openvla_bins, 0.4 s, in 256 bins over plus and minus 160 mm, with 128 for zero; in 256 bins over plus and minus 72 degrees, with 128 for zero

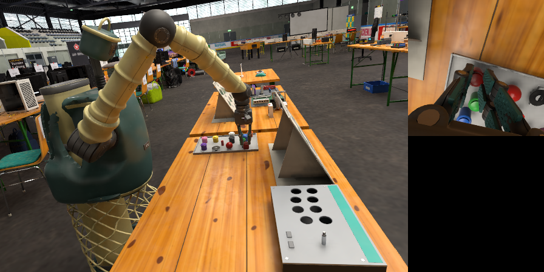R 200 17 1224, 13 93 34, -98 7 20, 20. Base. Camera 515, -13 -93 -34

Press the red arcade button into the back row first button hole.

123 121 102 128 128 128 0 128 128 128
